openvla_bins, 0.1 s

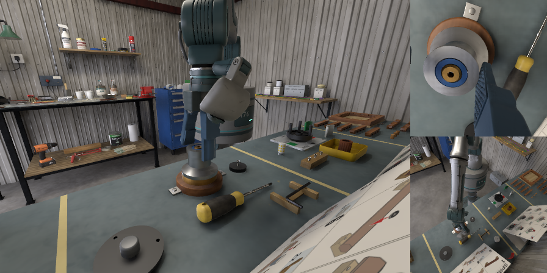R 5 37 399, 1 95 30, 59 24 -77, 74. Base. Camera 1103, -1 -95 -30

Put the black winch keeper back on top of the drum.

129 117 124 128 128 128 171 128 128 128
